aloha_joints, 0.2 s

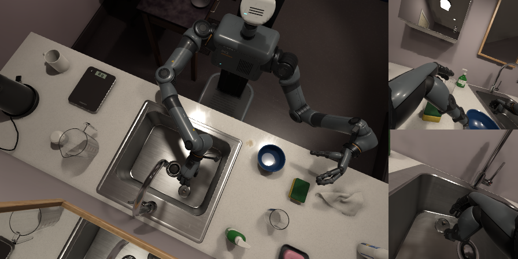R joints 83 31 -68 67 -140 65 -97, 739 30 118, 31 17 -94, 92 -31 25, 40, tips 17 18 124, 26 75 125, 6 74 125, -15 74 121. L joints 18 39 55 111 86 -90 33, 488 476 329, 43 -80 -42, -89 -31 -33, 96, tips 17 13 122, 29 -106 123, 6 -107 125, -18 -107 121. Torso joints 487. Camera 782 62 1224, -24 -11 -96, -42 91 0
[0.311, 0.686, 0.966, 1.935, 1.496, -1.563, 0.568, 1.00, 0.017, 0.013, 0.122, 0.029, -0.106, 0.123, 0.006, -0.107, 0.125, -0.018, -0.107, 0.121, 1.455, 0.536, -1.180, 1.168, -2.451, 1.137, -1.687, 0.41, 0.017, 0.018, 0.124, 0.026, 0.075, 0.125, 0.006, 0.074, 0.125, -0.015, 0.074, 0.121, 0.487]

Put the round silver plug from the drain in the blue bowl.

[0.310, 0.685, 0.966, 1.934, 1.497, -1.563, 0.567, 1.00, 0.017, 0.013, 0.122, 0.029, -0.106, 0.124, 0.006, -0.107, 0.125, -0.018, -0.107, 0.121, 1.429, 0.484, -1.190, 1.024, -2.468, 1.027, -1.726, 0.34, 0.017, 0.021, 0.123, 0.026, 0.071, 0.125, 0.006, 0.073, 0.124, -0.015, 0.074, 0.121, 0.487]
